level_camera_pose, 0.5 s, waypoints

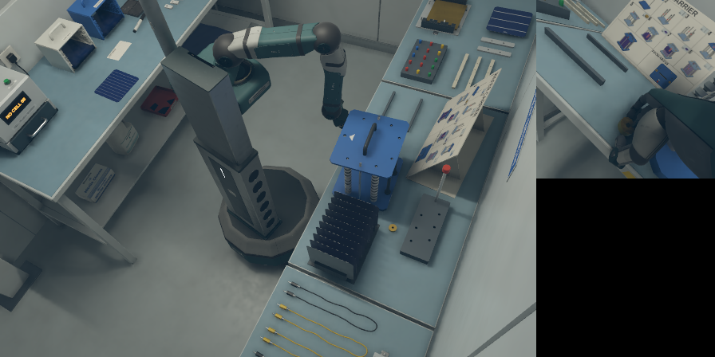R 149 1568 1116, 4 99 11, 94 0 -34, 23, tips 16 20 106, 17 73 108, 6 44 75. Base. Camera 1564, -14 85 52, 99 16 0
R537892529504599511594500466023t500500500i500500500m500500500 B500500500

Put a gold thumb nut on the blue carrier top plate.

R537892529504599511594500466013t501505500i501490500
